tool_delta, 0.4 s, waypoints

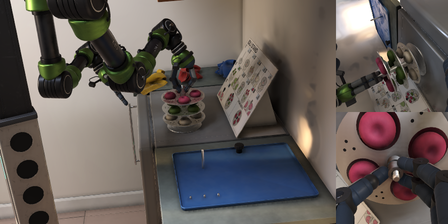R 17 689 1684, -3 100 -1, -96 -3 27, 9, tips 0 -12 146, 12 15 147, -12 13 146. L -240 718 1757, 57 35 -74, 9 87 48, 126, tips 0 75 145, 12 -74 147, -12 -74 147. Base. Camera 1704, -3 42 91, 100 7 0

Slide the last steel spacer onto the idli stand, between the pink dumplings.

R500500500500500500505t500496500i500503500m500503500 L500500500500500500500 B500500500
